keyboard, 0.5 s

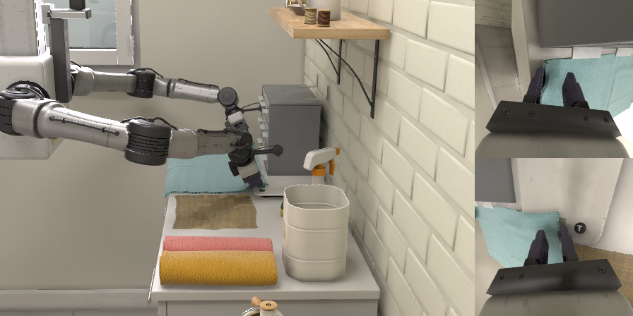R 56 613 1843, 32 78 54, 25 48 -84, 24. L 39 628 2310, 38 83 -41, -14 -38 -91, 35. Base. Camera 1481, 0 29 96, 100 -1 0

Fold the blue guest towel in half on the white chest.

R> a28 r30 s15 k6 q11 j1 z12 L> a31 r37 w18 i5 e12 j2 z10
